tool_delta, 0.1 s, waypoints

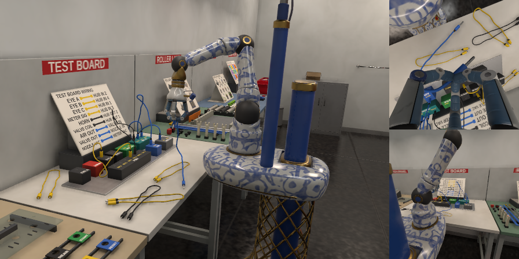R -71 344 1477, -4 98 -18, -93 -10 -35, 1, tips 0 -9 133, 5 3 128, -7 7 134. Base. Camera 597, 1 25 97, 100 -5 0

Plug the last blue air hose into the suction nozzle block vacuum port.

R441467477502497496499t500513489i490494491m517486483 B500500500
